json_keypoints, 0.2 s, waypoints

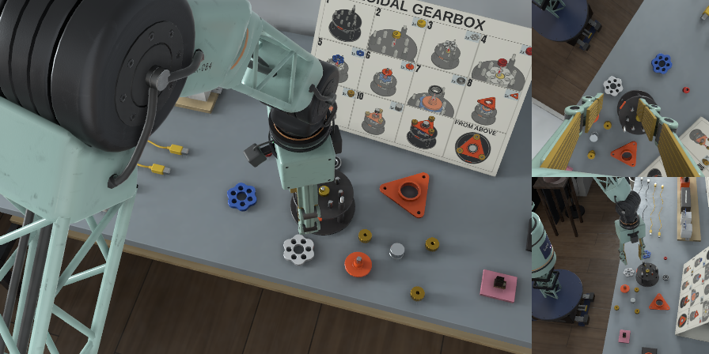R 716 -167 143, 2 0 -100, 89 45 1, 73. Camera 158 -328 1204, 48 19 -86, 29 -96 -6
{"arm": {"points": [714.2, -166.5, 262.8, 674.7, -187.9, 142.2, 757.9, -146.1, 143.5]}}

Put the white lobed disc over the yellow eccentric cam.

{"arm": {"points": [691.2, -161.7, 230.9, 654.9, -191.3, 111.0, 727.2, -132.5, 110.8]}}
